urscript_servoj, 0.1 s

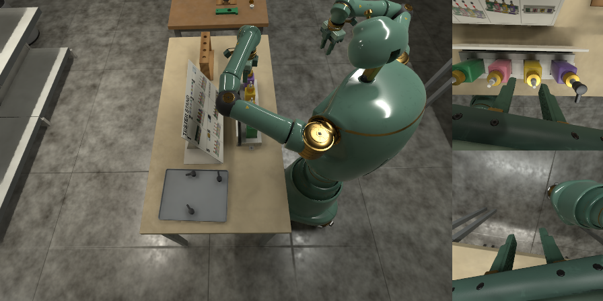R joints 95 74 -72 131 -126 128 -58, 361 -314 223, 0 0 -100, -94 35 0, 40. L joints 103 24 -82 90 137 -124 143, 512 95 238, 2 0 -100, 56 -83 1, 40. Torso joints 305. Base. Camera -18 704 1071, 34 -30 -89, -70 -71 -3
servoj([1.6615, 1.2964, -1.2534, 2.2785, -2.1987, 2.2262, -1.0088]) # right
rq_move(163) # right
servoj([1.8056, 0.4251, -1.4305, 1.5703, 2.3897, -2.1591, 2.4997]) # left
rq_move(163) # left
set_torso([0.305])
set_base([0.000, 0.000, 0.0000])

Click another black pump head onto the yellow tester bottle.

servoj([1.6616, 1.2957, -1.2544, 2.2788, -2.2005, 2.2271, -1.0086]) # right
servoj([1.8056, 0.5757, -1.4271, 1.7409, 2.4378, -2.1719, 2.4493]) # left
set_base([0.000, 0.000, 0.0001])
